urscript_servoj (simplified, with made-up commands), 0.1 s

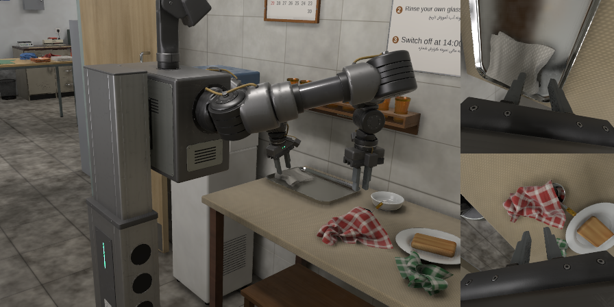R joints 116 46 -127 109 -67 12 79, 494 -365 181, 0 0 -100, 94 -35 0, 24. L joints 88 9 -108 69 -63 -11 60, 659 106 68, 30 0 -95, -95 1 -30, 42. Torso joints 704. Base. Camera -636 -1086 689, 61 73 -31, 77 -64 2
right: servoj([2.0316, 0.8084, -2.2244, 1.8986, -1.1777, 0.2025, 1.3864])
right: rq_move(199)
left: servoj([1.5287, 0.1567, -1.8859, 1.2039, -1.1029, -0.1894, 1.0482])
left: rq_move(158)
set_torso([0.704])
set_base([0.000, 0.000, 0.0000])

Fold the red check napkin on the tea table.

left: servoj([1.5759, 0.1597, -1.8419, 1.2635, -1.2064, -0.1321, 1.1061])
left: rq_move(170)
set_base([0.000, 0.000, 0.0003])
